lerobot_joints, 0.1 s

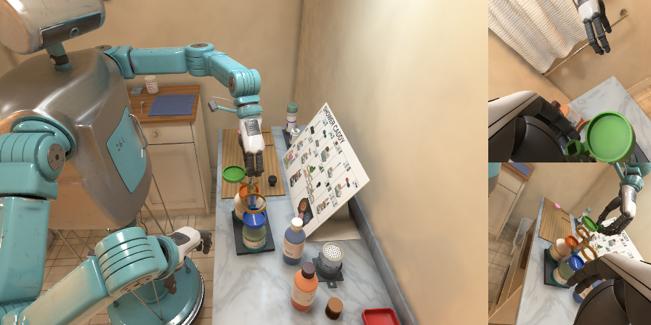R joints 1 57 29 119 95 -98 -37, 334 -381 252, 0 0 -100, 50 86 0, 85, tips 15 -3 124, 22 97 125, 4 97 125. L joints 94 4 -84 72 95 -59 -8, 479 -124 281, -3 -1 -100, -25 97 0, 18, tips 16 -28 124, 21 -61 126, 4 -61 125. Torso joints 397. Base. Camera 448 -691 787, 2 76 -65, 100 -5 -3
{"right_j1.pos": 0.9, "right_j2.pos": 57.1, "right_j3.pos": 29.2, "right_j4.pos": 118.7, "right_j5.pos": 95.2, "right_j6.pos": -97.6, "right_j7.pos": -37.4, "right_grip.pos": 89, "right_thumb_x.pos": 14.9, "right_thumb_y.pos": -3.4, "right_thumb_z.pos": 124.4, "right_index_x.pos": 21.5, "right_index_y.pos": 96.6, "right_index_z.pos": 125.4, "right_middle_x.pos": 3.7, "right_middle_y.pos": 97.0, "right_middle_z.pos": 125.3, "left_j1.pos": 93.8, "left_j2.pos": 3.7, "left_j3.pos": -84.2, "left_j4.pos": 72.5, "left_j5.pos": 94.8, "left_j6.pos": -59.0, "left_j7.pos": -7.5, "left_grip.pos": 19, "left_thumb_x.pos": 15.5, "left_thumb_y.pos": -28.5, "left_thumb_z.pos": 124.3, "left_index_x.pos": 20.7, "left_index_y.pos": -61.1, "left_index_z.pos": 125.6, "left_middle_x.pos": 3.8, "left_middle_y.pos": -61.4, "left_middle_z.pos": 125.4, "t1.pos": 396.9, "forward.pos": 0.0, "left.pos": 0.0, "turn_left.pos": 0.0}

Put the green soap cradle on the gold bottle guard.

{"right_j1.pos": 0.8, "right_j2.pos": 57.0, "right_j3.pos": 29.4, "right_j4.pos": 118.7, "right_j5.pos": 95.3, "right_j6.pos": -97.6, "right_j7.pos": -37.5, "right_grip.pos": 89, "right_thumb_x.pos": 14.8, "right_thumb_y.pos": -3.4, "right_thumb_z.pos": 124.3, "right_index_x.pos": 21.5, "right_index_y.pos": 96.8, "right_index_z.pos": 125.4, "right_middle_x.pos": 3.8, "right_middle_y.pos": 97.2, "right_middle_z.pos": 125.3, "left_j1.pos": 92.7, "left_j2.pos": 3.7, "left_j3.pos": -84.5, "left_j4.pos": 72.7, "left_j5.pos": 94.0, "left_j6.pos": -58.2, "left_j7.pos": -7.8, "left_grip.pos": 3, "left_thumb_x.pos": 16.2, "left_thumb_y.pos": -40.5, "left_thumb_z.pos": 121.0, "left_index_x.pos": 20.6, "left_index_y.pos": -53.0, "left_index_z.pos": 123.1, "left_middle_x.pos": 4.0, "left_middle_y.pos": -58.7, "left_middle_z.pos": 124.6, "t1.pos": 396.9, "forward.pos": 0.0, "left.pos": 0.1, "turn_left.pos": 0.0}
